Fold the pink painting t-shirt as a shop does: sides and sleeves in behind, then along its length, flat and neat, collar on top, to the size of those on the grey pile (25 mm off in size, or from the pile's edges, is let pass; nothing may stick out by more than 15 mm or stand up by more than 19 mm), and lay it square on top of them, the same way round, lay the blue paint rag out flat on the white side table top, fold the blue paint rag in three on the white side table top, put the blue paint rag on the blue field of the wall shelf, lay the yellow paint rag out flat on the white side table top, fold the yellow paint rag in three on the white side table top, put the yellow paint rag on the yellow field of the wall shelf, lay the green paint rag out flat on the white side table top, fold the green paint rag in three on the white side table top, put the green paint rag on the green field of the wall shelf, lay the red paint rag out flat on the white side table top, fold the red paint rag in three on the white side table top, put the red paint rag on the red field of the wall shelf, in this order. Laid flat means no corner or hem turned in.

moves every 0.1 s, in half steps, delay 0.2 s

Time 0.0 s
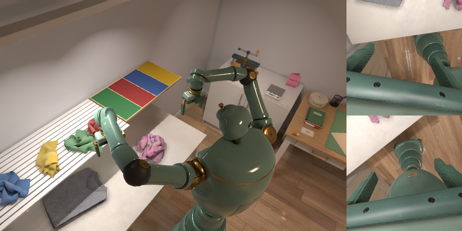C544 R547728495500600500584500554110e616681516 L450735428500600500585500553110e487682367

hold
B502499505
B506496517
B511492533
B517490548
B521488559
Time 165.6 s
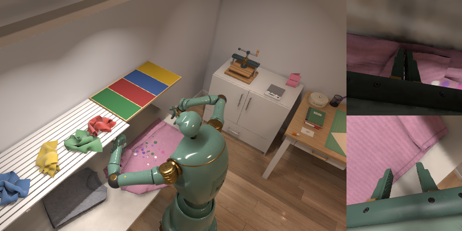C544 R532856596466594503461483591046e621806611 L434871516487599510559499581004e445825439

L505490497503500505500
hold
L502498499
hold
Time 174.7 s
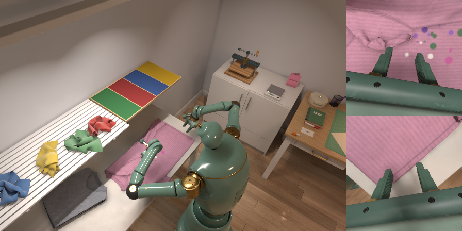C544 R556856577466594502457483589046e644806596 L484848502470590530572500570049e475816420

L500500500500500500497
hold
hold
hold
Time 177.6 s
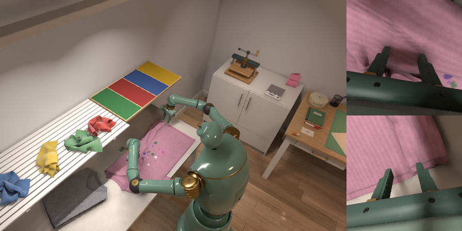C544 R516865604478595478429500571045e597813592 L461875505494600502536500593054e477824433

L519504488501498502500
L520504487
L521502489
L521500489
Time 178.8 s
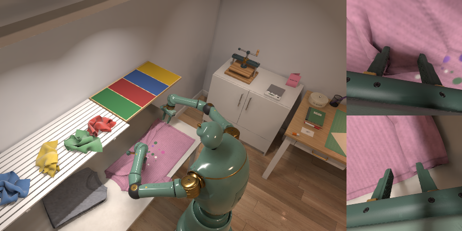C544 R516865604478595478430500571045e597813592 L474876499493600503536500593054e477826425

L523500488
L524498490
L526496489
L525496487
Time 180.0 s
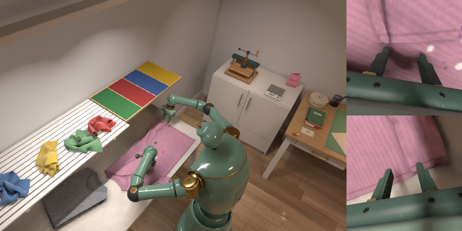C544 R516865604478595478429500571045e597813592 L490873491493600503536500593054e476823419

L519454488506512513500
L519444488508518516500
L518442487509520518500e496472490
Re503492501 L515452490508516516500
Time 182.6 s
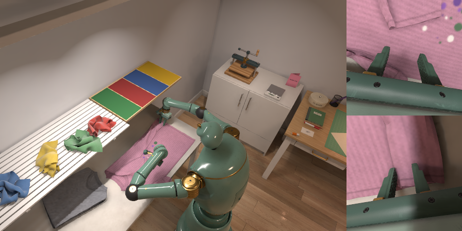C544 R509876605484597479419499558030e583816584 L497856486478597513551500586054e474813416

R502502499
R500502500
R500502500
R502502499
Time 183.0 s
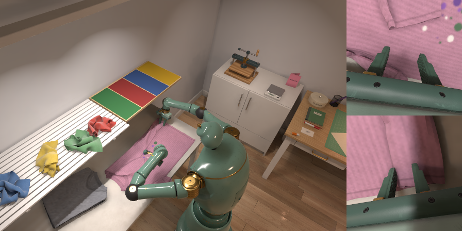C544 R509877605484597479418499558030e583817584 L497856486478597513551500586054e474813416

R502502499500500500490
R502504499500500500490
hold
hold
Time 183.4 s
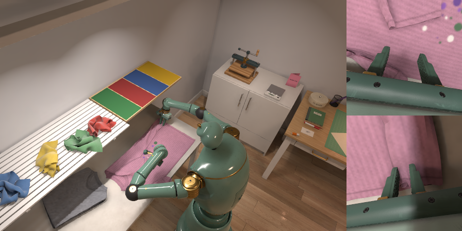C544 R509877605484597479418499558020e583817584 L497856486478597513551500586054e474813416

R500502500499500498493
hold
R500502500500500500494
hold
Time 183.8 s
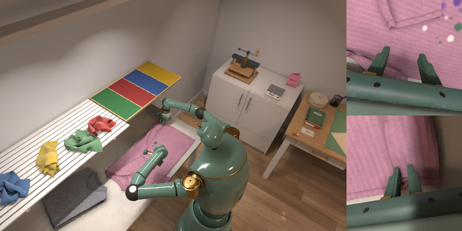C544 R509877605485597479418500558013e582817584 L497856486478597513551500586054e474813416

R502504499500500500495
hold
R500502500
hold
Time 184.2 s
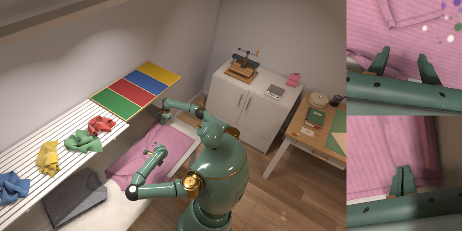C544 R509877605485597479418500558001e582817584 L497856486478597513551500586054e474813416

hold
hold
R502498496
R506494494
R508490495
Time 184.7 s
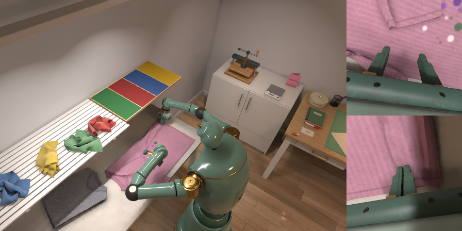C544 R509877605485597479418500558001e582817584 L497856486478597513551500586054e474813416

R512484493
R515484490
R518488491
R520492490500500500500
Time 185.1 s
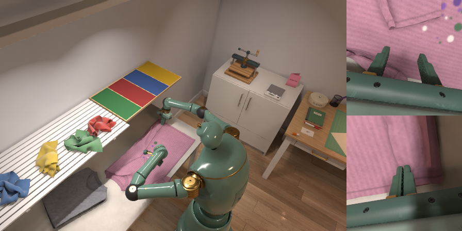C544 R511875604485597479418500558001e586816586 L497856487478597513551500586054e474813416

R520494490
R521498489
R521500489
R520504490
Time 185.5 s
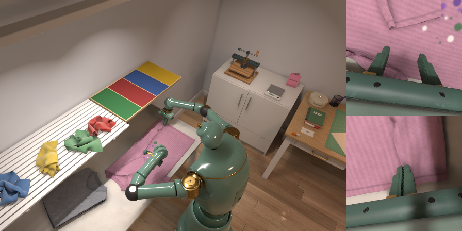C544 R515873602484597480419499558001e593816590 L497856486478597513551500586054e474813416

R519508493
R515508493
R511506495
hold
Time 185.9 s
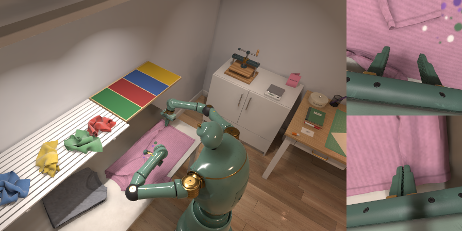C544 R519875600484597479419499558001e598817592 L497856486478597513551500586054e474813416

hold
hold
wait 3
R500498500500500500514
R500498500500500500506
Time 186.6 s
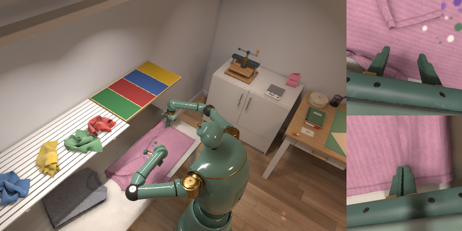C544 R520875600485597479419500558001e599817592 L497856486478597513551500586054e474813416

R502500499500500500511
hold
hold
hold
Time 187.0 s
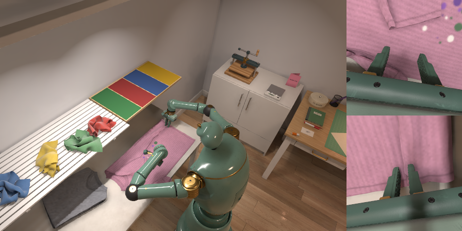C544 R520875600485597479419500558015e599817592 L497856487478597513551500586054e474813416

R502498499500500500511
R503496498
R505492497500500500503
R508490495
R511486491
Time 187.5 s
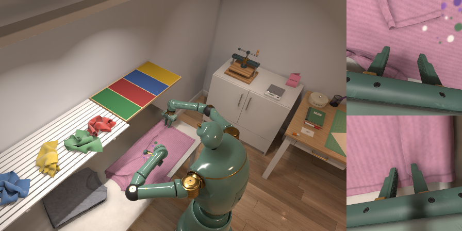C544 R521875599485597479419500558029e599817593 L497856487478597513551500586054e474813416

R514482489
R514480489500500500503
R513484490
R508490495
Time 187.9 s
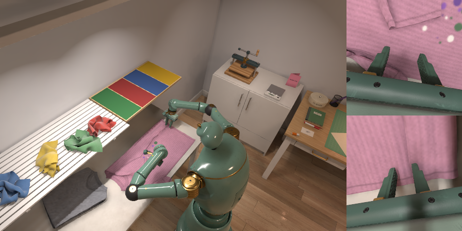C544 R523872598485597479419499558032e603815594 L497856486478597513551500586054e474813416

R503496498
hold
hold
R507496496500500500504 L502498496500508500500
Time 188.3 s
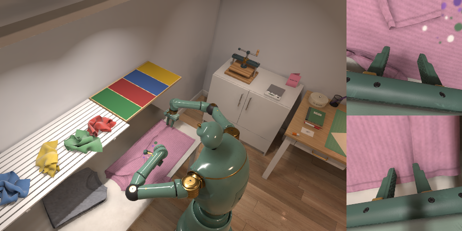C544 R525870597485597479419500558032e604815595 L497856486478597513551500586054e474813416

R515494490502500499503 L504498495498514501497
R524492485503500498500 L508498490497522499507
R529490482505500497500 L511498488496528498504
R534488479504500495500 L512500485496532498500
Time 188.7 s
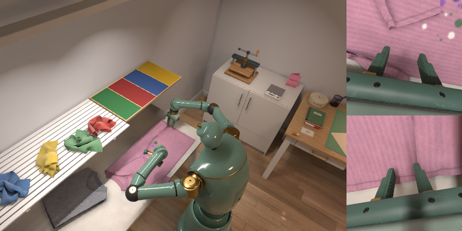C544 R527869595485597481419499558035e607814595 L497856485479597514560501580051e475813415

R534488479504500495503 L512500485496532498497
R534488479504500495500 L513498487496532498500
R532488480504500495500 L513498487496532498500e505514485
R532490480 L512498485496532498500
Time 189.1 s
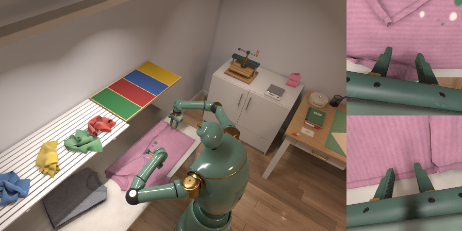C544 R535867590488598484419500558038e613812597 L500856482485598516577502563046e475815411

R536490478503500498504 L509498485496532498495
R535490481505500497500 L510498486496532498500
R533488482504498495500e521482503 L512498485496532498500
R533488482504498495500 L512498485496532498500
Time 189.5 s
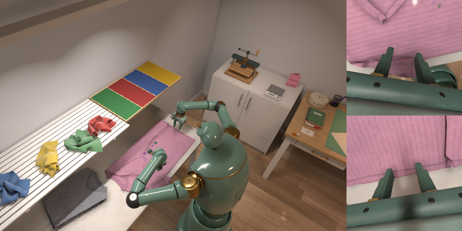C544 R542865586490599488419499558042e619810598 L502856479491598516591502542041e477817407

R532490480504500495503 L510500486496532498495
R532490480504500495500 L510500486496532498500
R531492478504500495500 L511500484494532499500
R531494478 L510500486496532500500
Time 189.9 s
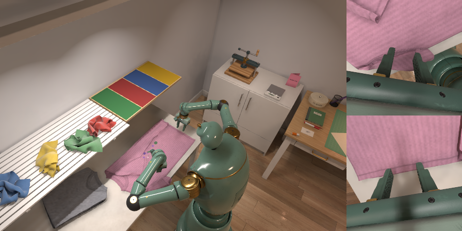C544 R549863582493599491418500558045e624807598 L504856476496599515598501519036e477818404

R529498479502500496500 L511504491496532500500
R529502482502500496500 L512506493496530500500
R526504481503500498500 L512506493494530501503
R526504481503500498500 L510506494494532501500
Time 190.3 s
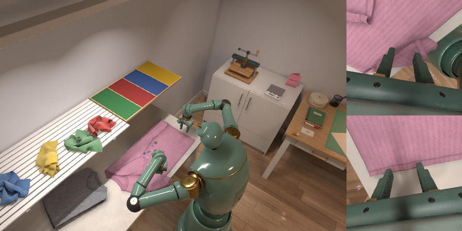C544 R555862578496600494419500558045e628806598 L506856474499599512600501495036e478819404

R526504481 L510506494495532503496e503514508
R526504481501500497500 L510508494497532502500
R527506479502500496500 L509508492494532501497
R525506480503500498500 L509508492494532501500
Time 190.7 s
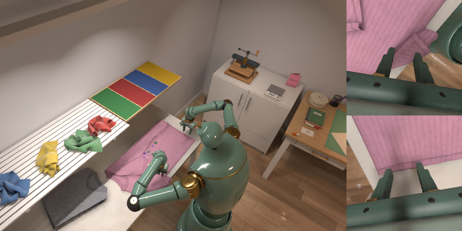C544 R560863574496600495419500558045e630806598 L508858473500600509596502473034e478820405

R524506482 L510508494495532503500
R528506480502500499500 L510506494495532503500
R528506480502500496500 L510504494494532501500
R529506482502500496500 L508506495494532501500
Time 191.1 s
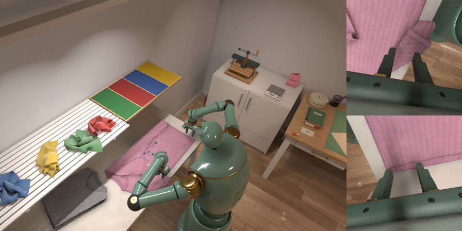C544 R566865570498600497419500558045e634806598 L510860472500600505587502450034e478822407

R527504483503500498500 L508508495496530500500
R521504485 L508506495497524502500
R514502489 L504504495498516501500
L503502498498508501500
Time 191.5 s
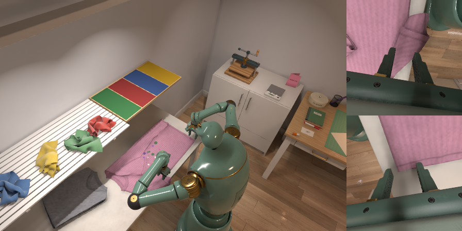C544 R571866566499600500419500558045e636806597 L512861471500600501573500432034e478824409

L502500499
L500498500500500500500
hold
hold
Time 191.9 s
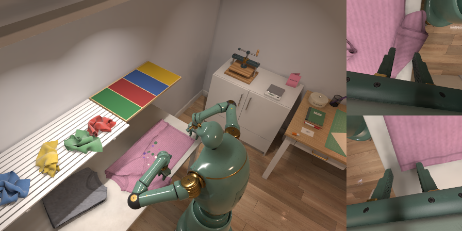C544 R573866565500600500419500558045e637806597 L512862470499600500569500428034e478824410

R504524500502500499503 L507534507500500500503e509538506
R509546499 L511566514
R508550497499498498496 L510566513502500499495
R508538497 L508548505502500499500
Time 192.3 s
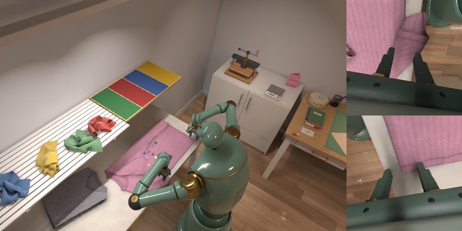C544 R573872565500600500419500558048e637809597 L513869472500600499569500428037e480831411

R505520497 L506526501
L503508501
L500500500
hold
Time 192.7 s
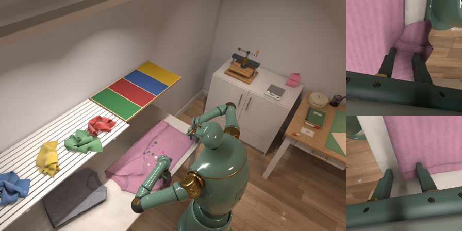C544 R574877565501600500418501558045e638811597 L514875473500600500569500428032e482836410

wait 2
R500500500
R500502500 L502502499
R502502499
R502502499 L500502500
R502502499 L500502500
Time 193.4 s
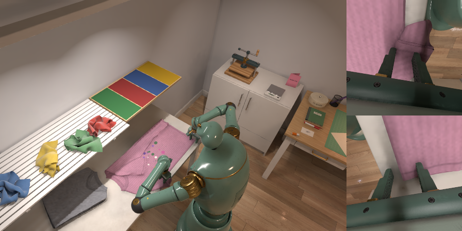C544 R574877565501600500418501557045e638811597 L514876473500600500569500428032e482837410

R500502500 L502502499
R500502500 L502502499
R500502500 L502502499
R500504500 L500502500
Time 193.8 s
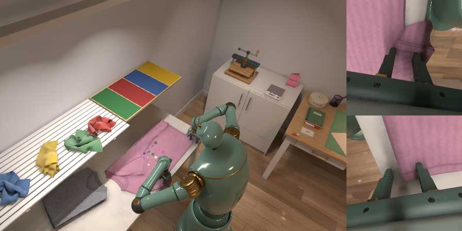C544 R574878565501600500418501557045e638812597 L514876473500600500569500428032e482837410

R497504502 L500504500
R493502504501500502491 L498504501500500500492
R492502505
R492502505500500500491 L498502501500500500494
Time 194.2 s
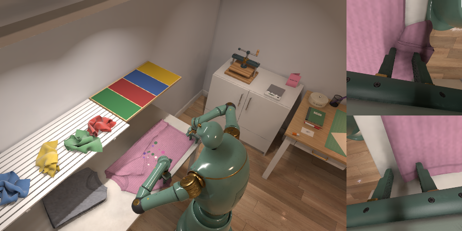C544 R573878565500600500418500557035e637812597 L514877473500600500569500428024e483838410

R493502507 L498502501
R493502507500500500490 L499502503500498500493
R492502505
R493502504500500500492 L498502501500500500496
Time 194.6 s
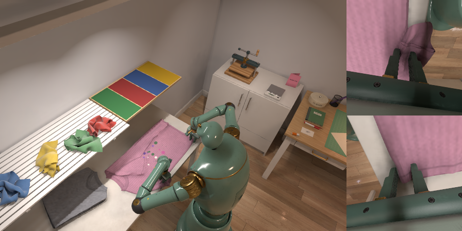C544 R572878567500600500418500557016e636812597 L514877473500600500569500428011e483838410

R493502507 L497502502
R494502506499500498495
R497502502
hold
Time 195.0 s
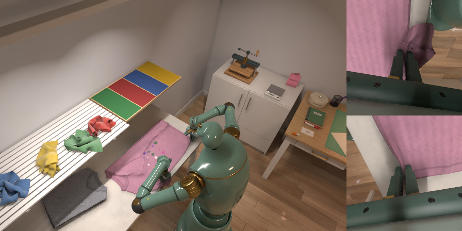C544 R571878568500600500418500557004e635812597 L514877473501600500569500428006e483838410

hold
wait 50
R498498501501502502500 L497494502
R498492501 L493484504
R498486501 L488472507501496502500
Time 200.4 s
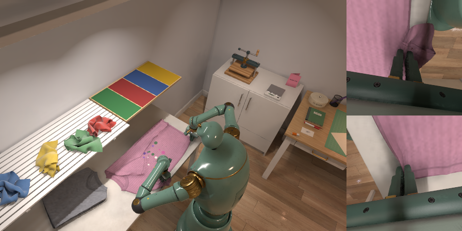C544 R570878568500600500418500558004e635812597 L513877474501600500569500428006e482837410

R497480502499500498500 L480462510502494503500
R495480503 L474462511502490503500
R495482503498500497500 L469464515502484503500
R495484503 L465466515502482503500
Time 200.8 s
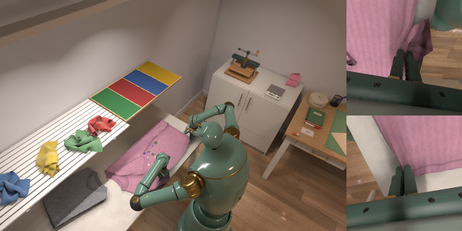C544 R569874568501600500419501558004e634810597 L509869476499600501573502431006e479831412

R493484504498500497500 L464468513502482503500
R492484505497500495500 L464470513504482502500
R491486508497500495500 L465472515505480504500
R489488509497500495500 L461480517506478506500e498492504
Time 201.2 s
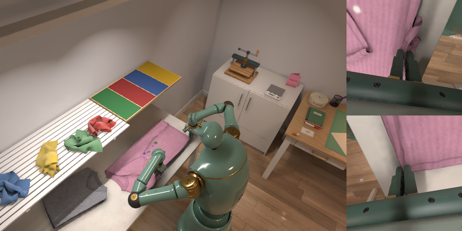C544 R568871569504600498419504558003e632809598 L501862479496600503581504442006e477825412

R487488510496500493500 L459484518506476506500
R486490511496500493500 L459488518508474505500
R484490512496500493500 L458488519508474505500
R484490512496500493500 L458488519507474507500
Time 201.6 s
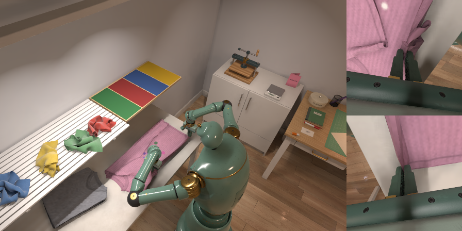C544 R565869572508600494419510558003e628807598 L493859483492600506590510458006e477823413

R481490512494500494500 L455486519507474507495
R482492513494500494500 L455490519508474505500
R482494513496500493500 L458496519509474504500
R481498514496500493500 L459502521508476505500e502514511
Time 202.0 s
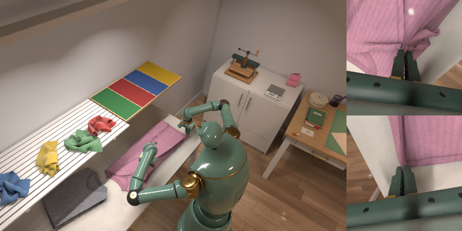C544 R561867575513599490420516557003e623806598 L483856487487599509596515477004e476822414

R477500517496500493500 L460506523507474503500
R476502518496500493500 L458510524508474502500
R478502518497500492500 L457510522509474504500
R480502517496500493500 L459512521507474503500
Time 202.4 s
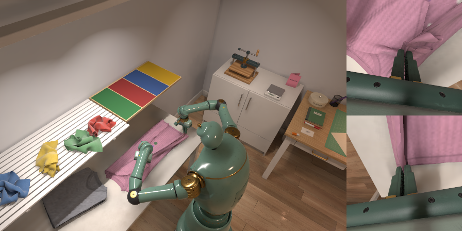C544 R556867578517598487421522557003e618806598 L475857492484598512598517494004e477824416

R477504517496500493500 L462514522506476501500
R480510517496500493500 L463518523503478498500
R482514516495500492500 L464524522501480494500
R482514516496500490500 L466526521499482494500
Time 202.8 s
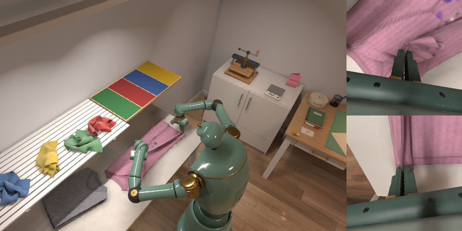C544 R551868581523596483422528556003e611806597 L467860497482597513598517513004e477826420

R482516516497500492500 L468526520499482494500
R483518515496500493500 L471528518497484492500
R487518513495500492500 L475530516495486492500
R492516510497498492500 L480526513496490493500
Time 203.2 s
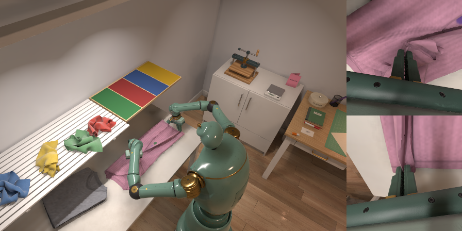C544 R546871585529593478424536555003e602809594 L459867503487599510596510527004e478829428

R494512506499498494500 L487520506497494495500
L494510499
hold
L499500498
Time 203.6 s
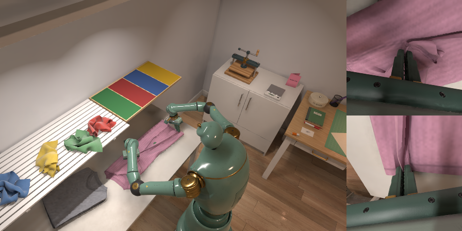C544 R544874586533592476426540553003e597810593 L456872505492599507595506531004e478830432

hold
hold
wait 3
R504498500501500502500 L505492497499504503500e502504499
R506494499502500503500 L512486497499510506500
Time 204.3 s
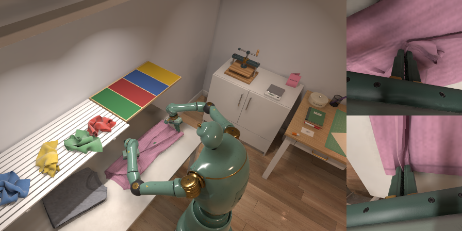C544 R544874586533592476426540553003e597810592 L456872505492599507595506531004e479830433

R511490498505500504500 L523478500500514507500
R512488497506498506500 L531474500501520509500
R515488493506498506500 L535472495501522509500
R515488490506500506500 L534474491500522507500
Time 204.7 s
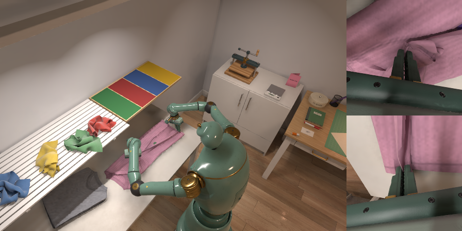C544 R545873586530593478424537554003e599810593 L460868505488599508597510523004e479830432

R515488490503500505500 L535476485499522506500
R515486490503500505500 L537476479498522504500
R517486489504500507500 L537476477496522505500
R517488489504500507500 L538478478496524505500
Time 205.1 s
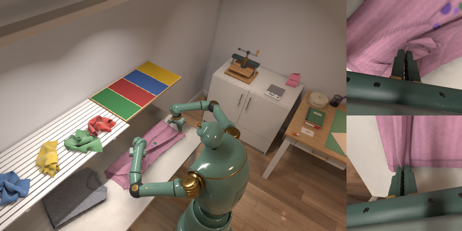C544 R548870584525595482423531555003e606808596 L468862503484598511599516505004e477827427

R517490489503500505500 L538482478497524502500
R519492486503500505500 L540486477496524500500
R521494485504500507500 L542492476494524499500
R522494486504500507500 L543496475492526498500
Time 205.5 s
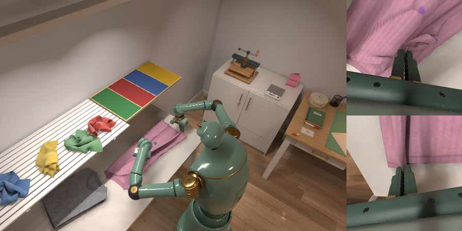C544 R552868581521597485421526556003e611807597 L475859499483598511598518490004e477825424

R520494487506500506500 L542496474491526496500e499498491
R519496486506500506500 L542496474493524497500
R520498487503500505500 L541498475493524497500
R522500486503500505500 L541500475492524495500
